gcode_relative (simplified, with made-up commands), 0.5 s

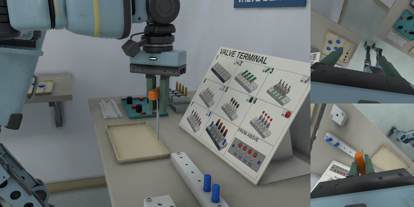R 254 -631 182, 0 0 -100, -58 81 0, 15. L 330 279 391, 0 0 -100, 0 -100 0, 110. Base. Camera -84 -1206 381, 48 83 -28, 87 -50 -1

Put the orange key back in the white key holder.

T1 G91 G1 X-59.7 Y-115.2 Z-11.5 A-0.1 B-0.1 C30.4 S0.0
